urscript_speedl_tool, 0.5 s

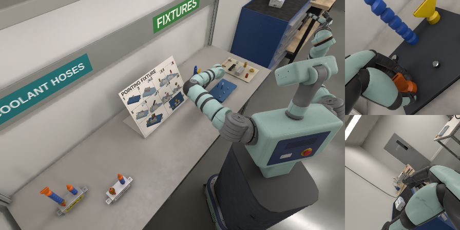R 726 466 1023, -29 -17 94, 95 8 30, 81, tips 13 -10 103, 18 89 104, 3 90 105. L 200 962 1030, 1 100 0, 85 -1 -52, 14, tips 13 -25 104, 20 -52 105, 5 -52 105. Base. Camera 982, 0 78 63, 100 0 0

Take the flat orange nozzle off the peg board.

speedl(in_tool([0.000, 0.000, 0.000, 0.00, 0.00, 0.00]), a=5) # right
rq_move(0) # right
set_thumb([0.000, 0.000, 0.000]) # right
set_index([0.000, 0.000, 0.000]) # right
set_middle([0.000, 0.000, 0.000]) # right
speedl(in_tool([0.006, -0.009, -0.126, 0.00, 0.00, 0.04]), a=5) # left
rq_move(254) # left
set_thumb([0.000, 0.000, 0.000]) # left
set_index([0.000, 0.000, 0.000]) # left
set_middle([0.000, 0.000, 0.000]) # left
set_base([0.000, 0.000, 0.000])
